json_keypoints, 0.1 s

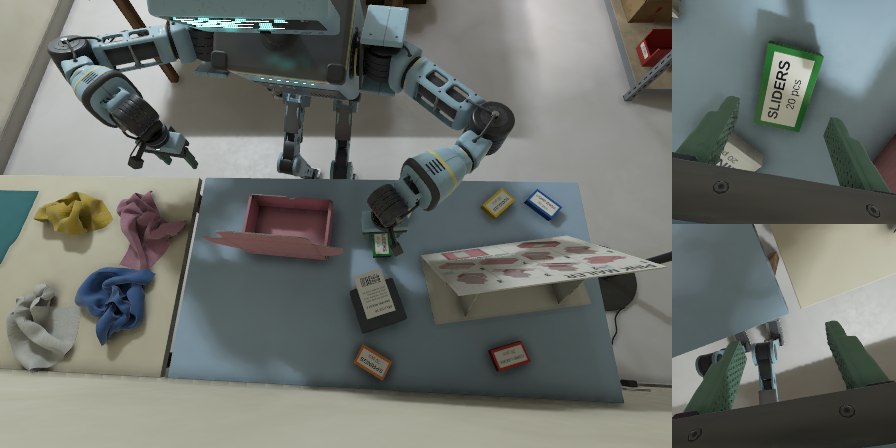R 422 -264 150, 0 0 -100, 0 -100 0, 70. L 506 324 68, -1 1 -100, 23 -97 -1, 74. Base. Camera 810 310 980, -32 -12 -94, -20 98 -6
{"right": {"points": [422.8, -264.1, 270.2, 422.3, -219.6, 150.1, 422.3, -309.1, 150.3]}, "left": {"points": [507.1, 323.7, 188.2, 517.1, 278.7, 67.8, 495.5, 370.2, 68.5]}, "base": [0.0, 0.0, 0.000]}

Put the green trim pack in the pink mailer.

{"right": {"points": [423.1, -264.0, 269.9, 422.6, -219.4, 149.8, 422.6, -309.0, 150.0]}, "left": {"points": [513.5, 326.2, 151.2, 523.8, 281.1, 30.9, 502.3, 372.6, 31.5]}, "base": [0.1, 0.0, 0.000]}
